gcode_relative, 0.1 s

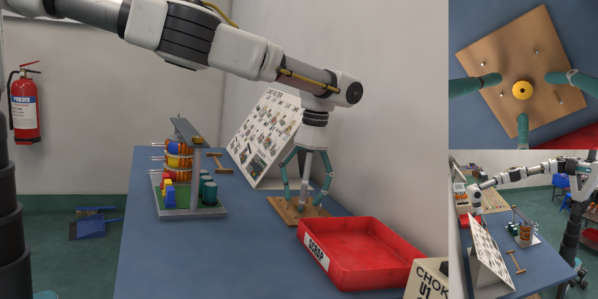R 687 -396 30, -1 0 -100, 26 -97 0, 64, tips 0 -38 199, 34 19 199, -33 19 199. Base. Camera 97 -971 373, 50 82 -27, 86 -50 9

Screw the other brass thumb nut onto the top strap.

G91 G1 X-0.3 Y0.3 Z-1.2 A0.0 B0.0 C0.0 S44.1
M100 (thumb) 0.0 3.5 0.0
M100 (index) -3.8 -1.2 0.0
M100 (middle) 3.8 -2.1 0.0
